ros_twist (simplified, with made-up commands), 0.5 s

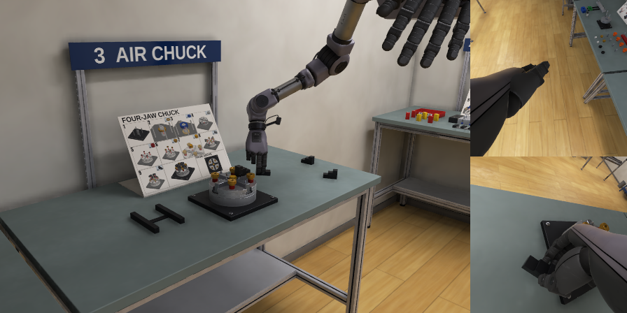R 248 -456 928, -9 -19 -98, 42 88 -21, 16, tips 15 32 124, 22 64 125, 5 63 125, -12 43 56, -28 40 51. L 447 331 1402, -6 -50 -87, -78 -52 35, 29, tips 55 -104 74, 30 -143 97, 5 -154 102, -20 -144 98, -44 -120 88. Base. Camera 926 775 1410, -40 -86 -30, -91 42 1

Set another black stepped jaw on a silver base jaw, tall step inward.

right_twist: {linear: {x: 0.054, y: 0.043, z: 0.074}, angular: {x: 0.00, y: 0.00, z: -0.32}}
right_gripper: {position: 0.001}
right_thumb: {thumb_x: 0.000, thumb_y: 0.000, thumb_z: 0.000}
right_index: {index_x: 0.000, index_y: 0.000, index_z: 0.000}
right_middle: {middle_x: 0.000, middle_y: 0.000, middle_z: 0.000}
right_ring: {ring_x: 0.000, ring_y: 0.000, ring_z: 0.000}
right_little: {little_x: 0.000, little_y: 0.000, little_z: 0.000}
left_twist: {linear: {x: 0.000, y: 0.000, z: 0.000}, angular: {x: 0.00, y: 0.00, z: 0.00}}
left_gripper: {position: 0.029}
left_thumb: {thumb_x: 0.000, thumb_y: 0.000, thumb_z: 0.000}
left_index: {index_x: 0.000, index_y: 0.000, index_z: 0.000}
left_middle: {middle_x: 0.000, middle_y: 0.000, middle_z: 0.000}
left_ring: {ring_x: 0.000, ring_y: 0.000, ring_z: 0.000}
left_little: {little_x: 0.000, little_y: 0.000, little_z: 0.000}
cmd_vel: {linear: {x: 0.000, y: 0.000}, angular: {z: 0.000}}
